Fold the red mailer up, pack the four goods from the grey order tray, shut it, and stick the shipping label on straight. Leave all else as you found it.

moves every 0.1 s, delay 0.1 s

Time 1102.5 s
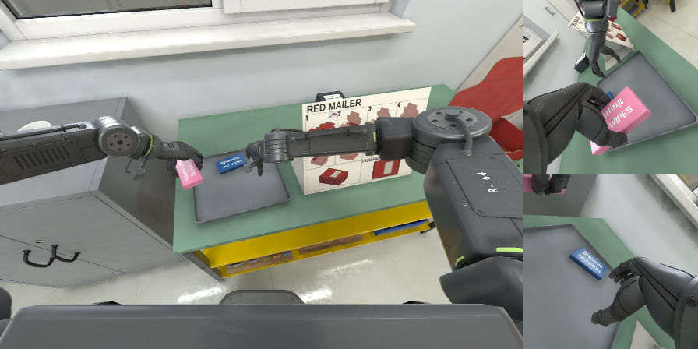C555 R492627351496600503456496590065t513500604i517578605m503579605r489579602l476580590e574560309 L444614334498600504413500451051t512493604i517430605m503429605r490429602l477427592e378549269 E500554

R459521530499501498500 L482495486
R463525529499501498500 L492497493499499500500
R471524525
R479521519
R489521511501500500500e476524492
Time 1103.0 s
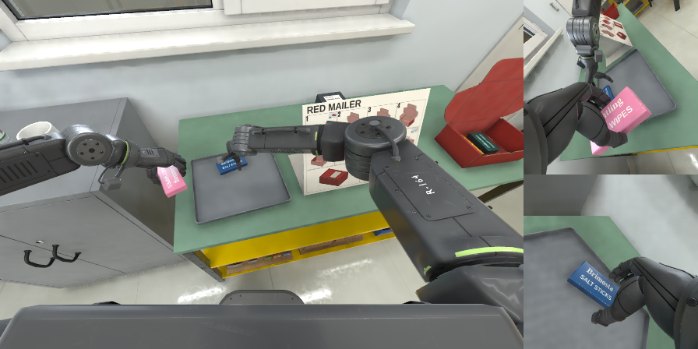C555 R475638364500600499457501590065t513500604i517578605m503579605r489579602l476580590e549568311 L436613328498600503415500447051t512493604i517430605m503429605r490429602l477427592e374550259 E500554

R497522504
R502520501e494524492
R502515500
R502509499
hold
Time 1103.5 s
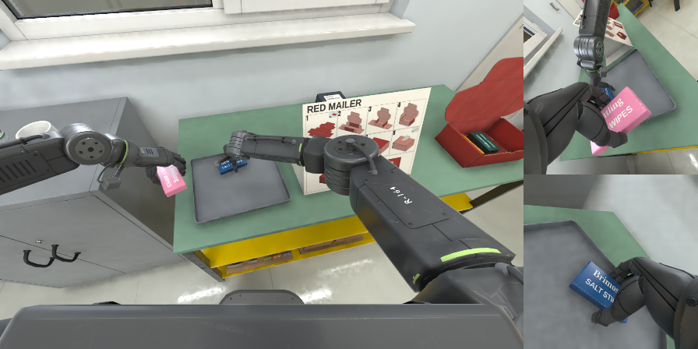C555 R472646367500600500457500590065t513500604i517578605m503579605r489579602l476580590e543576308 L436613328498600503415500447051t512493604i517430605m503429605r490429602l477427592e374550259 E500554

Lt501477497r499503499
hold
hold
hold
hold
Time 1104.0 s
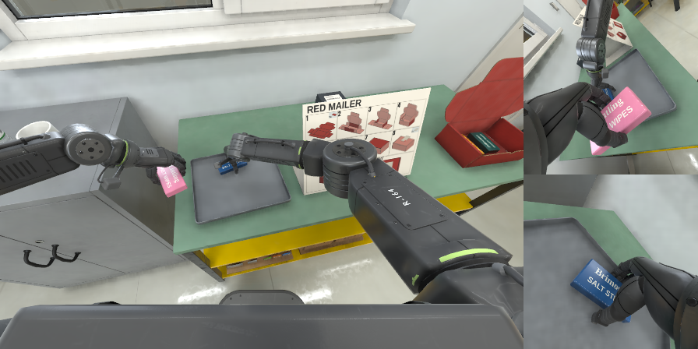C555 R472647367500600500457500590065t513500604i517578605m504579605r489579602l476580590e543577307 L436613328498600503415500447051t513493605i517430605m503430605r489429602l477427592e374550259 E500554

R502499499 L502499500
hold
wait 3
Rt500506500i500495500m500495500r500494500l501497501
hold
Ri500495500m500495500l500497501
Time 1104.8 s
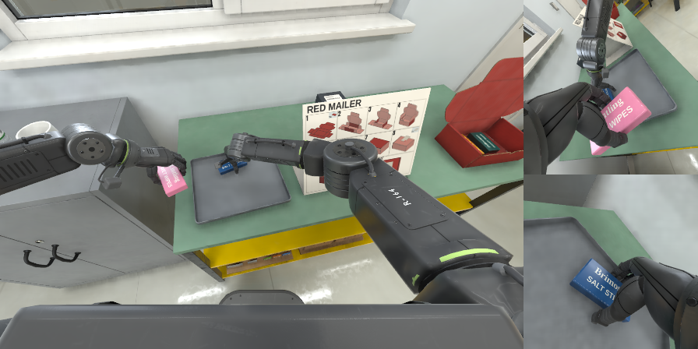C555 R473647367500600500457500590064t513501604i517577605m504578605r489578602l476579590e543577308 L436613328498600503415500447051t513493605i517430605m503430605r489429602l477427592e374550259 E500554

Rt500505500i500495500m500495500r500495500l500493501
Rt500505500i500495500m500495500r500495500l500493501
Rt500505500i500495500m500495500r500495500l500494500
Rt499500500i500501500m500498500r501500500l500496500
Rt500509500i500497500r500499500
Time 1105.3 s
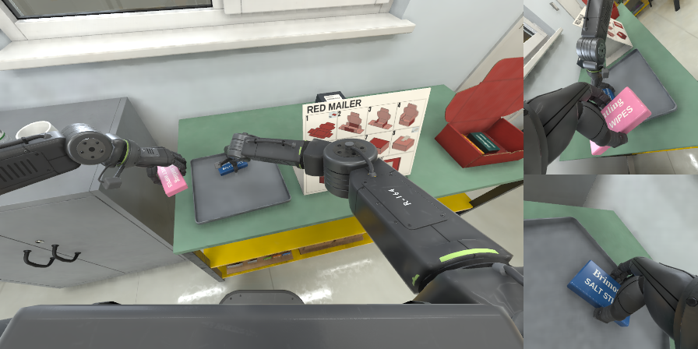C555 R472647367500600500457500590052t513506604i517571605m504571605r489571602l477570592e543577308 L436613328498600503415500447051t513493605i517430605m503430605r489429602l477427592e374550259 E500554

Rt501519498i500492499m500497499r500498500l500499500
Rt501526496i500488499m500495499r500497500l500499500
Ri500488499
Rt500524496i500486499m500492499r501496500l500498500
R502497499
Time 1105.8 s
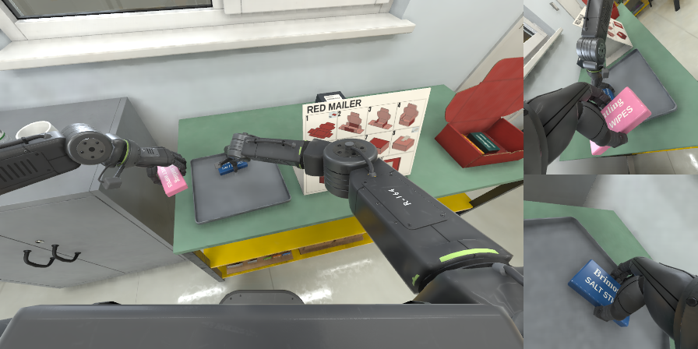C555 R472647367500600500457500590049t514509604i517570605m503571605r489570602l477569592e543577308 L436613328498600503415500447051t513493605i517430605m503430605r489429602l477427592e374550259 E500554

R502489498l500497500
R504479497m500493499
R510471491
R519468484501500501500
R528470477501499502500 Lt500476497i501514499r501504500
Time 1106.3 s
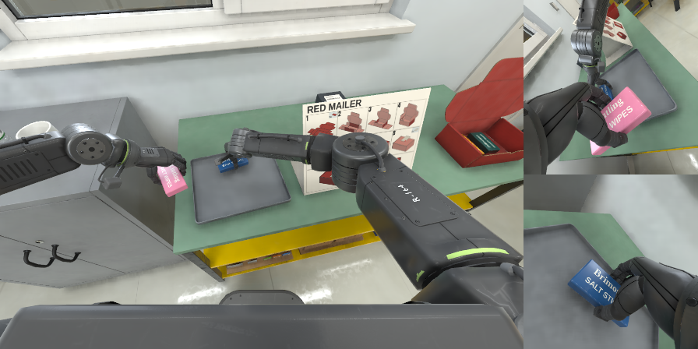C555 R474640365500600500457500590049t514508604i517570605m503570605r490570602l477568591e547574309 L437613328498600503415500447051t513493605i517430605m503430605r489429602l477427592e374550259 E500554

R536475471501499502500
R540479468501499502500
R542482466501499503500t499524496l501498500
R543482466501499503500
R544482465501499503500
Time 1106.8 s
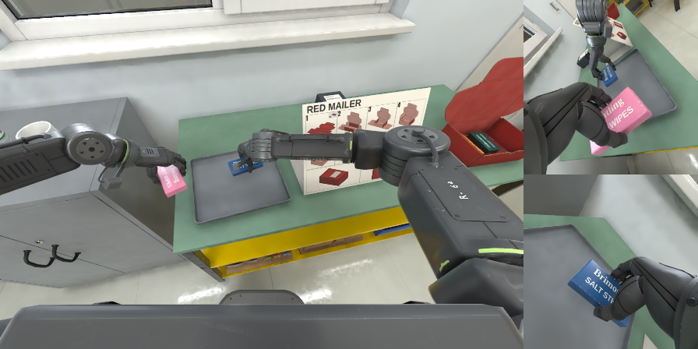C555 R489630353496600503456495590049t514508605i517570605m503570605r490570602l477567591e569570309 L436613328498600503415500447051t512493605i519430606m503430605r489429602l477427592e374550259 E500554

R545481465501499502500e552489482
R545481465501499502500
R544481465501499502500
R544482465501499502500
R545483469501499503500
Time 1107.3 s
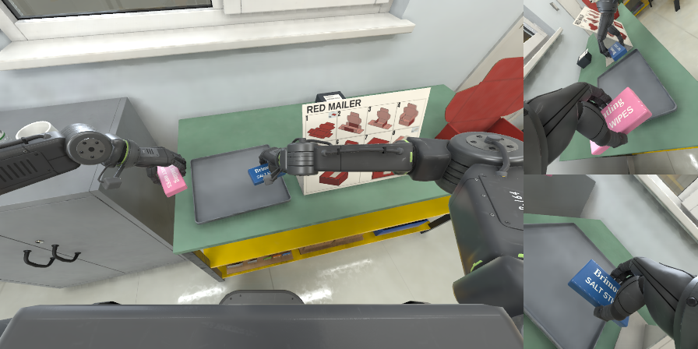C555 R507622339492599506455491589049t513508604i517570605m503570605r490570602l477567591e592566300 L436613328498600503415500447051t512493605i519430606m503430605r489429602l477427592e374550259 E500554

R548485474501499503500e548486462
R551488483501500503500
R554491490501500504500
R556491495501500504500t498524496m501493499 Lt502476496i499513498r500503500
R556491497502500504500
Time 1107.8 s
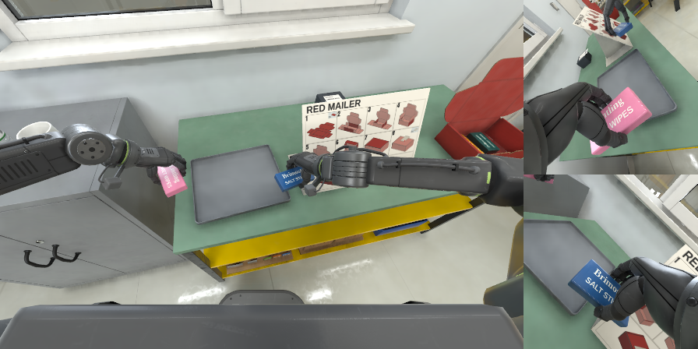C555 R527617331487599509455486588049t513508604i517570605m503570605r490570602l477567591e612561284 L436613328498600503415500447051t512493605i519430606m503430605r489429602l477427592e374550259 E500554

R549492498502500504500
R538495498
R523497498
hold
hold
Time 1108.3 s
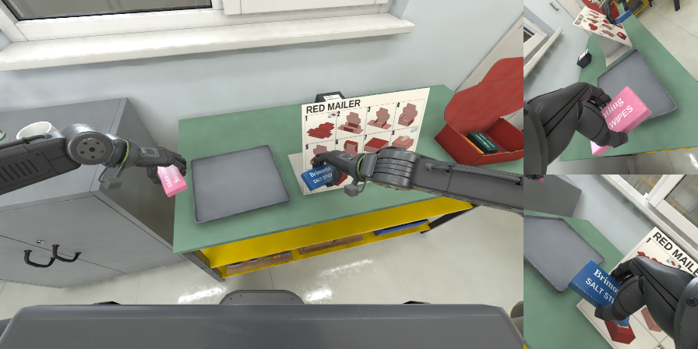C555 R544615331483598511456483588049t512508604i517570605m504570605r490570602l478566591e623557266 L436613329498600503415500447051t513493604i518430605m503430605r489429602l477427592e373550260 E500554

Rt501524496r500496499l499499500
hold
hold
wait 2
R499500499
hold
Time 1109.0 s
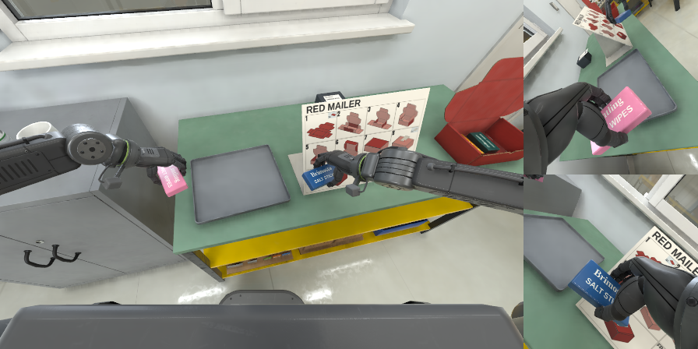C555 R544615331483598510456483588049t512508604i517570605m504570605r490570602l477566591e623557265 L436613329498600503415500447051t513493604i518430605m503430605r489429602l477427592e374550259 E500554

hold
hold
Lt500477497 B500499501
B498492506
Rt502524496l500501500 B495479516
B492465528
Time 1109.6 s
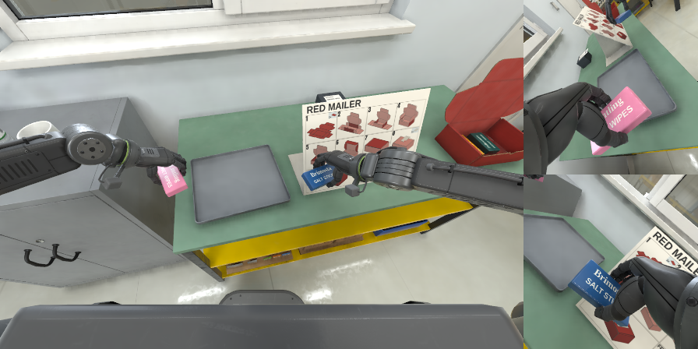C555 R544615331483598510456483588049t512508604i517570605m504570605r490570602l477566591e624557265 L437613328498600503415500447051t513493604i518430605m503430605r489429602l477427592e375550259 E500554

L506497497 B490453536
B488446541
R502500500500500501500 B488444543
B489447541
B490455535
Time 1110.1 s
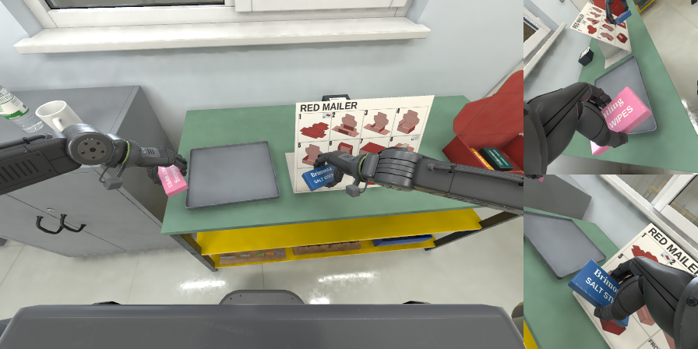C555 R544615331483598511456483588049t513508604i517570605m504570605r490570602l477566591e622557266 L436613329498600503415500447051t513493605i518430605m503430605r489430602l477427592e373550260 E500554

B492467526
B496481515
B499492505
B500495500
B500491499
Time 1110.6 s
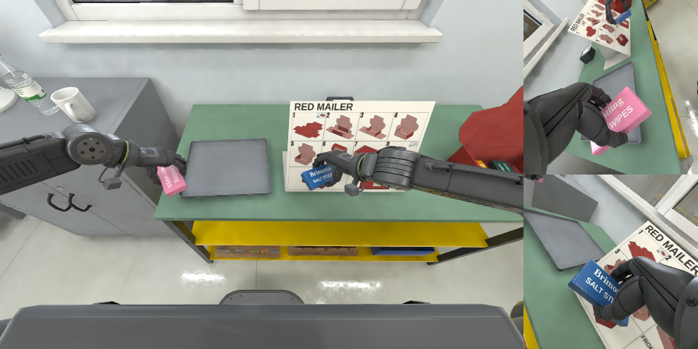C555 R543615331482598510456483588049t513508604i517570605m504570605r490570602l477566591e622557266 L436613329498600503415500447051t513493605i518430605m503430605r489430602l477427592e372550260 E500554

B500484500
B500477500
B500471500
B500466499
B500461499
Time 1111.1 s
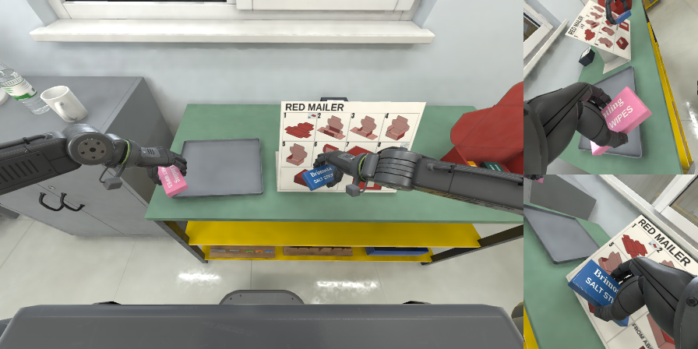C555 R544615331482598510456483588049t513508604i517570605m504570605r490570602l477566591e623557265 L437613328498600503415500447051t513493605i518430605m503430605r489430602l477427592e374550260 E500554

B500457500
B500452500
B500447500
B500443500
B500440499
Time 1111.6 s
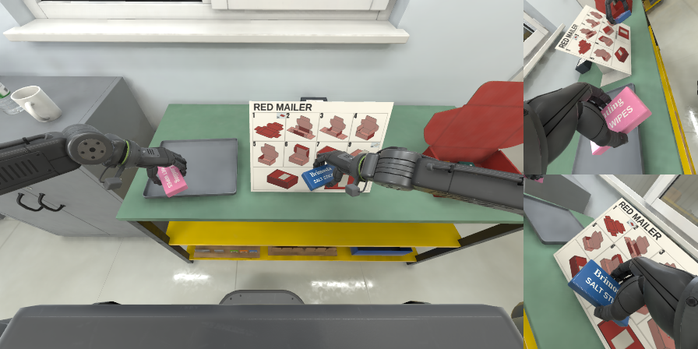C555 R544615331483598510456483588049t513508604i517570605m504570605r490570602l477566591e624557265 L437613328498600503415500447051t513493605i518430605m503430605r489430602l477427592e374550259 E500554

B500436499
B500433500
B500432500
B500430499
Lt499476496 B500428499
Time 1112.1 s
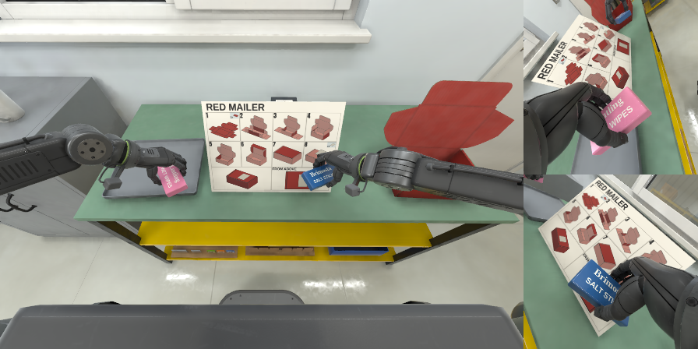C555 R544615331482598510456483588049t513508604i517570605m504570605r490570602l477566591e623557265 L436613328498600503415500447051t513493605i518430605m503430605r489430602l477427592e374550259 E500554

B500427500
B500428500
B500428499
B500428499
B500429500
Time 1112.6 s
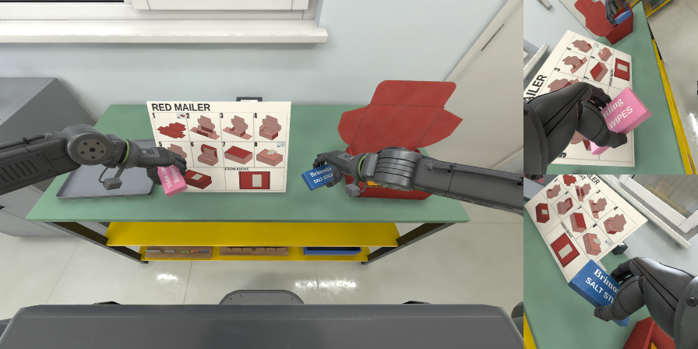C555 R544615331482598510456483588049t513508604i517570605m504570605r490570602l477566591e623557265 L436613328498600503415500447051t512493604i518430605m503430605r489429602l477427592e373550259 E500554

Rl500499501 B500431500
Lt501476497 B500433499
B500436499
B500439500
Rr500496500l500501500 B500443500
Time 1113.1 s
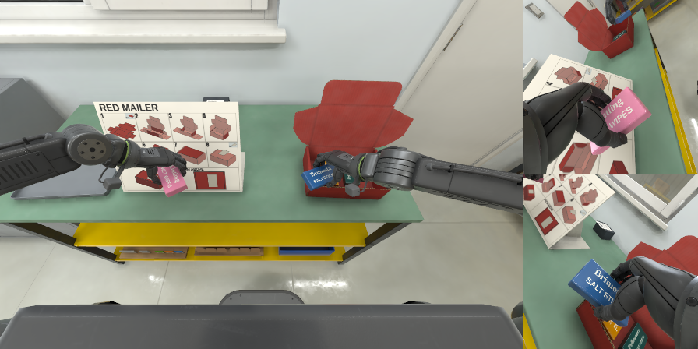C555 R544615331482598510456483588049t513508604i517570605m504570605r490570602l477565592e623557265 L436613328498600503415500447051t512493604i518430605m503430605r489429602l477427592e373550259 E500554

B500446499
B500451499
Lt502476497 B500455500
B500460500
B500465500
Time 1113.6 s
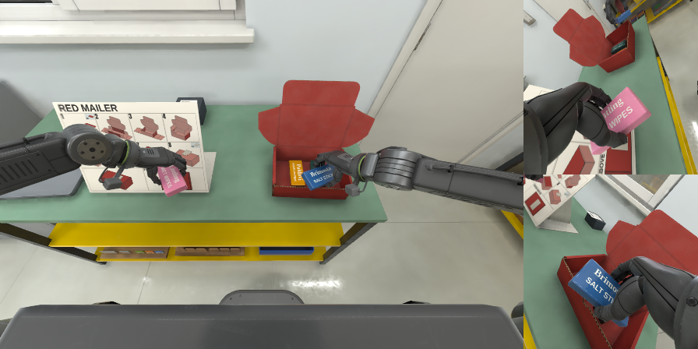C555 R544615331482598510456483588049t513508604i517570605m504570605r490570602l477566592e622557265 L436613328498600503415500447051t512493605i518430605m503430605r489429602l477427592e373550259 E500554

B500471500
B500476500
B500482500
B500488500
B500494500
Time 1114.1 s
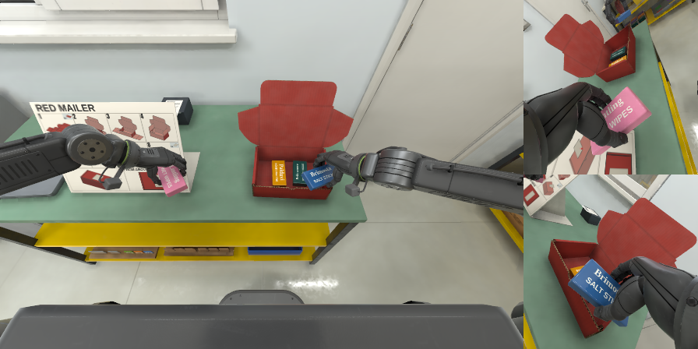C555 R544615331482598510456483588049t513508604i517570605m504570605r490570602l477566592e622557265 L436613328498600503415500447051t513493605i518430605m503430605r489429602l477427592e373550259 E500554

hold
hold
hold
hold
hold
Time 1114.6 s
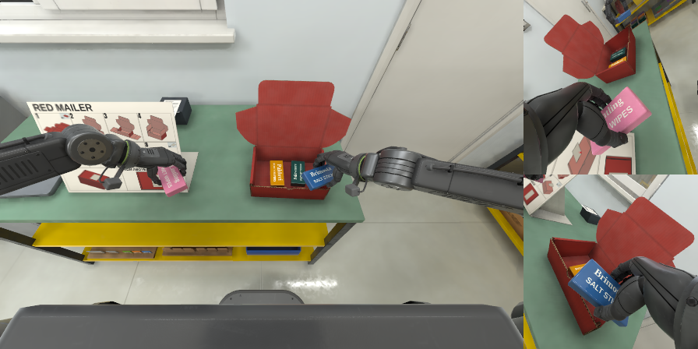C555 R544615331482598510456483588049t513508604i517570605m504570605r490570602l477566592e623557265 L436613328498600503415500447051t513493605i518430605m503430605r489429602l477427592e374550259 E500554

B501499499
B507491496
B516479492
B524468488
B526464486
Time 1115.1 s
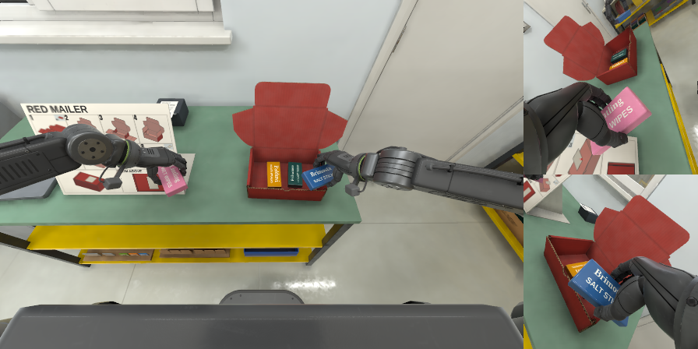C555 R545614332483598511456483588049t513508604i517570605m504570605r490570602l477566592e625557267 L437613329499600503415501447051t513493605i518430605m503430605r489429602l477427592e376550261 E500554

B524468487
B516478491
hold
hold
hold
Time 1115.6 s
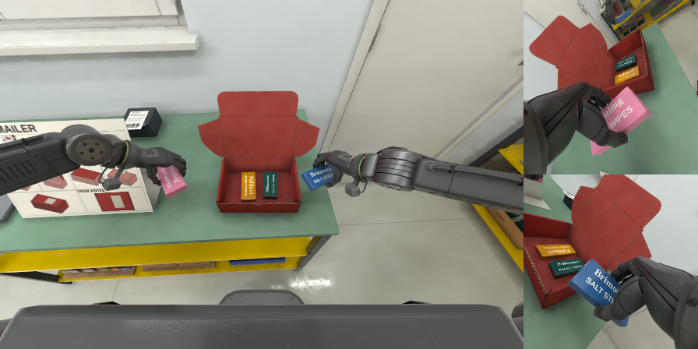C555 R543615330482598510456483588049t513508604i517570605m504570605r490570602l477566592e621557264 L435613327497600503415499447051t513493605i518430605m503430605r489429602l477427592e371550257 E500554

hold
hold
hold
hold
hold
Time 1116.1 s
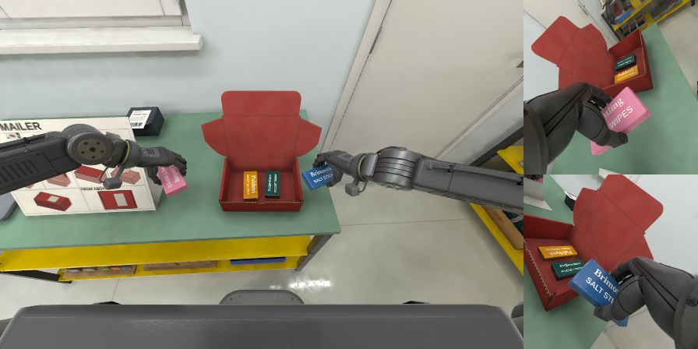C555 R544615331482598510456483588049t513508604i517570605m504570605r490570602l477566592e623557265 L436613328498600503415500447051t513493605i518430605m503430605r489429602l477427592e373550259 E500554

hold
hold
hold
R492500503499494497500
R482501507498488493500
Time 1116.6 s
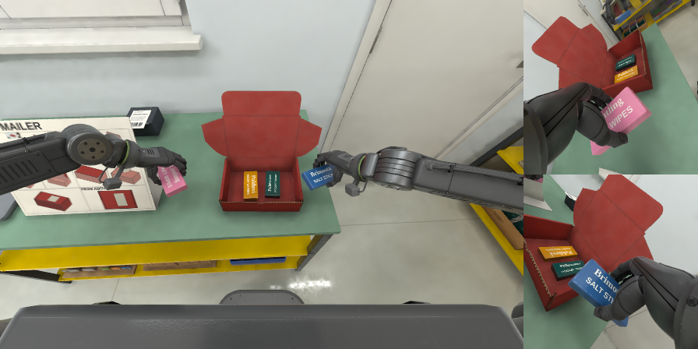C555 R544615331482598510456483588049t513508604i517570605m504570605r490570602l477566592e623557265 L436613328498600503415500447051t513493605i518430605m503430605r489429602l477427592e374550259 E500554

R475502511497483490500m500493499l500502500
R473502512496482489500
R474502512496481489500
R475502511496481490500
R476501509498480493500
